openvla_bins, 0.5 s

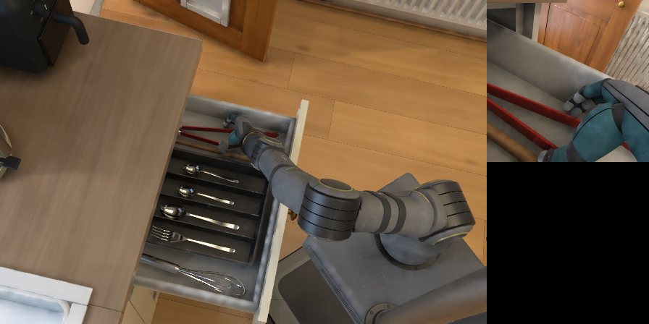R -44 -64 1361, -54 27 80, 15 -90 41, 55, tips 13 5 104, 18 74 105, 4 73 105. Camera 1249, 8 -39 -92

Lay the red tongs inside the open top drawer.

129 123 110 128 128 128 174 128 127 128 128 128 128 128 128 128
